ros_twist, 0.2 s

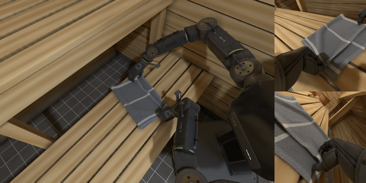R 472 -451 25, 10 -3 -99, 83 56 6, 39, tips 12 13 104, 18 65 105, 3 65 105, -11 66 102, -24 67 91. L 335 -214 29, -19 -46 -87, -92 -24 32, 0, tips 12 -31 105, 17 -36 103, 3 -42 105, -11 -38 103, -23 -40 92. Camera 520 92 756, -5 -52 -85, -100 8 1

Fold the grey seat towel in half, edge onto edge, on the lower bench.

right_twist: {linear: {x: -0.001, y: -0.002, z: -0.020}, angular: {x: 0.00, y: 0.00, z: 0.00}}
right_gripper: {position: 0.039}
right_thumb: {thumb_x: 0.000, thumb_y: 0.000, thumb_z: 0.000}
right_index: {index_x: 0.000, index_y: 0.000, index_z: 0.000}
right_middle: {middle_x: 0.000, middle_y: 0.000, middle_z: 0.000}
right_ring: {ring_x: 0.000, ring_y: 0.000, ring_z: 0.000}
right_little: {little_x: 0.000, little_y: 0.000, little_z: 0.000}
left_twist: {linear: {x: 0.000, y: 0.000, z: 0.000}, angular: {x: 0.00, y: 0.00, z: 0.00}}
left_gripper: {position: 0.000}
left_thumb: {thumb_x: 0.000, thumb_y: 0.000, thumb_z: 0.000}
left_index: {index_x: 0.000, index_y: 0.000, index_z: 0.000}
left_middle: {middle_x: 0.000, middle_y: 0.000, middle_z: 0.000}
left_ring: {ring_x: 0.000, ring_y: 0.000, ring_z: 0.000}
left_little: {little_x: 0.000, little_y: 0.000, little_z: 0.000}
